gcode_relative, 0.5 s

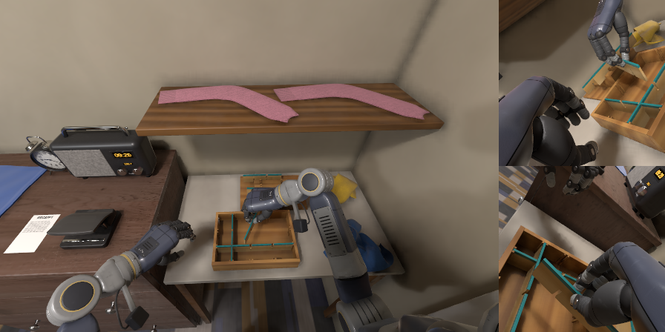R 449 -36 915, 6 15 -99, 18 97 16, 0, tips 16 42 123, 20 55 125, 3 52 124, -13 48 121, -28 51 110. L 369 152 937, 37 -29 -88, -70 54 -47, 29, tips 15 -25 124, 21 -69 125, 4 -69 125, -12 -70 122, -28 -72 109. Base. Head -3 44. Camera 114 -4 1473, 71 -4 -70, -5 -100 0

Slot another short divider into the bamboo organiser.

T1 G91 G1 X-24.6 Y10.3 Z-13.2 A-1.2 B-0.4 C18.0 S0.0
T1 M100 (thumb) -1.6 -0.1 -0.9
T1 M100 (index) -0.5 -1.7 -1.2
T2 G91 G1 X0.0 Y0.0 Z0.0 A0.0 B0.0 C0.0 S29.3
